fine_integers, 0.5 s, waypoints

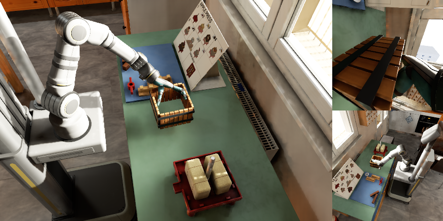R 466 27 137, -2 -72 -69, 100 -5 3, 81, tips 1 -11 99, 18 111 90, 3 110 92. Base. Camera 289 -677 987, 14 61 -78, 98 -22 1
46607,2702,13740,17928,16894,-7429,8060,148,-1102,9949,1793,11060,8952,321,11044,9187,0,0,0

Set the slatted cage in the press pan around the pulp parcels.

47229,1195,13601,17920,16882,-7401,8060,1130,-5062,6097,2042,12330,7636,92,13350,6849,-2,-95,-2
